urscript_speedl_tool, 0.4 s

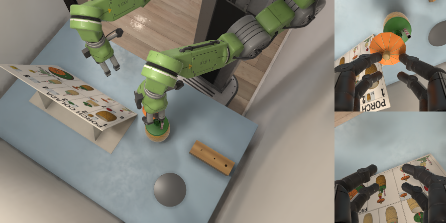R -203 841 434, 0 100 0, 60 -1 -80, 40, tips 18 -28 147, 18 28 147, -18 28 147, -18 -28 147. L -48 772 239, -18 98 -8, 40 0 -92, 26, tips 18 21 147, 18 -21 147, -18 -21 147, -18 21 146. Base. Camera 1040, 2 96 29, 100 -2 0

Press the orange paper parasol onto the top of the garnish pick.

speedl(in_tool([0.000, 0.000, 0.000, 0.00, 0.00, 0.00]), a=5) # right
rq_move(173) # right
set_thumb([0.000, 0.000, 0.000]) # right
set_index([0.000, 0.000, 0.000]) # right
set_middle([0.000, 0.000, 0.000]) # right
set_ring([0.000, 0.000, 0.000]) # right
speedl(in_tool([0.003, -0.012, -0.001, 0.00, 0.00, 0.00]), a=5) # left
rq_move(217) # left
set_thumb([0.000, -0.002, 0.001]) # left
set_index([0.000, 0.006, -0.001]) # left
set_middle([0.000, 0.001, 0.001]) # left
set_ring([0.000, -0.002, -0.001]) # left
set_base([0.000, 0.000, 0.000])
